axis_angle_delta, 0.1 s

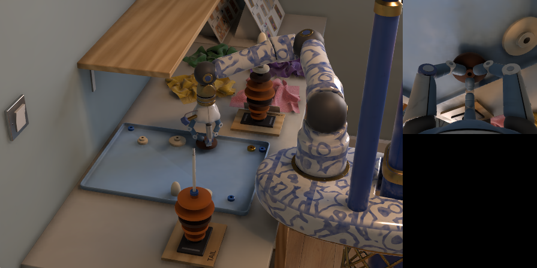R 460 -201 26, 0 0 -100, 50 -87 0, 16, tips 0 -16 132, 14 7 132, -14 8 131. Base. Camera -99 1492 1184, 27 -80 -54, -95 -32 -1

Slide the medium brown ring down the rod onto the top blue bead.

position: -1.1 0.5 1.3; gripper: 0.1; thumb: 0.0 0.4 -0.3; index: -0.8 -0.4 -0.5; middle: 0.8 -0.4 -0.5
base: 0.0 0.0 0.0
